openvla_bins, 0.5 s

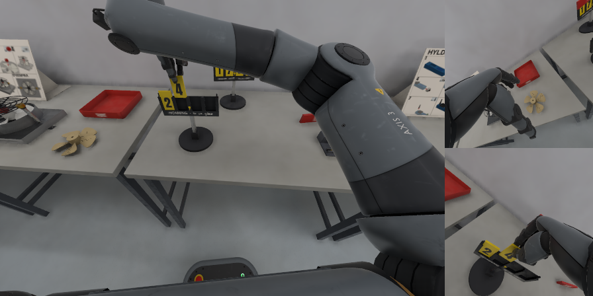R -145 -221 456, 3 63 78, 6 -78 62, 0, tips 17 37 123, 24 53 125, 6 54 124, -14 43 56. L -553 -163 264, 0 67 74, 8 74 -67, 96, tips 17 13 122, 29 -106 123, 6 -107 125, -18 -107 121. Base. Camera 458, 0 -67 -74

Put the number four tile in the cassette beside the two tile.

127 137 137 128 128 128 0 128 128 128 128 128 128 128 128 128 128 128 128 128 128 128 128 128 128 255 128 128 128 128 128 128 128 128 128 128 128 128 128 128 128
